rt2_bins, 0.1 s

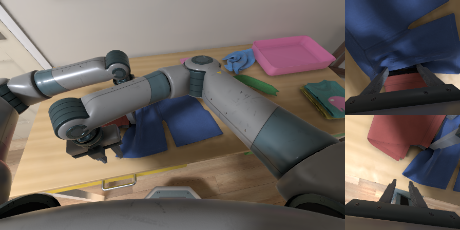R 292 214 826, 0 0 -100, 33 -94 0, 44. L 516 175 783, 1 0 -100, -100 -2 -1, 100. Base. Head 0 57. Camera 125 3 1358, 54 0 -84, 0 -100 0

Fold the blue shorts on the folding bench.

0 128 128 128 128 128 128 167 127 130 128 128 128 130 56 128 128 128 128 128
